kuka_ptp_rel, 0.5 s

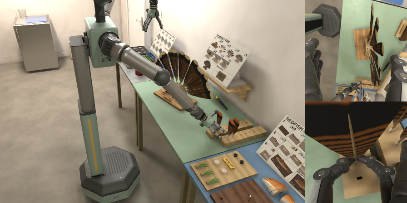R joints 68 47 -129 53 7 -9 -153, 711 -518 60, 74 -9 -67, -10 -99 3, 1, tips 0 -11 144, 23 86 142, 0 8 145, -23 85 142. L joints 151 30 -128 106 -76 48 -17, 480 199 563, 0 0 -100, 99 16 0, 126, tips 0 76 145, 23 -74 147, 0 -74 147, -23 -74 147. Torso joints 940. Base. Camera -144 -1616 1120, 28 79 -54, 95 -32 1

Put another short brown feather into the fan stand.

R: PTP_REL {A1 4.22, A2 3.34, A3 -0.48, A4 6.42, A5 -2.02, A6 -1.89, A7 -1.62}
R: GRIP(0.0)
R: SET_thumb({thumb_x 0.0, thumb_y -2.3, thumb_z 0.6})
R: SET_index({index_x 0.0, index_y 0.6, index_z -1.2})
R: SET_middle({middle_x 0.0, middle_y 2.5, middle_z 1.5})
R: SET_ring({ring_x 0.0, ring_y -1.6, ring_z -0.3})
L: PTP_REL {A1 -0.05, A2 -0.05, A3 -0.03, A4 -0.09, A5 0.01, A6 0.00, A7 -0.04}
